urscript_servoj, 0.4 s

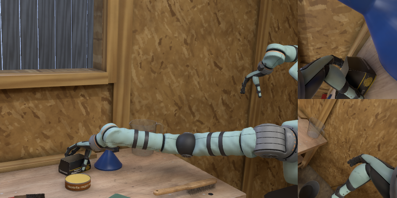R joints 151 50 -85 107 -109 105 -125, 405 10 306, 0 0 -100, 100 0 0, 81, tips 13 -10 103, 18 89 104, 3 89 105. L joints 78 36 86 48 135 53 107, 622 719 32, 12 47 -88, -90 -31 -29, 79, tips 13 11 103, 18 -82 106, 3 -80 105. Torso joints 176. Camera -699 1207 568, 83 -52 -19, -52 -85 4
servoj([2.6354, 0.8641, -1.4760, 1.8602, -1.9023, 1.8404, -2.1740]) # right
rq_move(0) # right
set_thumb([0.013, -0.010, 0.103]) # right
set_index([0.018, 0.089, 0.104]) # right
set_middle([0.003, 0.089, 0.105]) # right
servoj([1.3619, 0.6262, 1.5080, 0.8359, 2.3499, 0.9194, 1.8732]) # left
rq_move(5) # left
set_thumb([0.013, 0.011, 0.103]) # left
set_index([0.018, -0.082, 0.106]) # left
set_middle([0.003, -0.080, 0.105]) # left
set_torso([0.176])

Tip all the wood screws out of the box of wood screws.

servoj([1.3641, 0.6261, 1.5065, 0.8403, 2.3479, 0.9248, 1.8710]) # left
rq_move(91) # left
set_thumb([0.014, -0.033, 0.104]) # left
set_index([0.017, -0.051, 0.102]) # left
set_middle([0.004, -0.064, 0.104]) # left
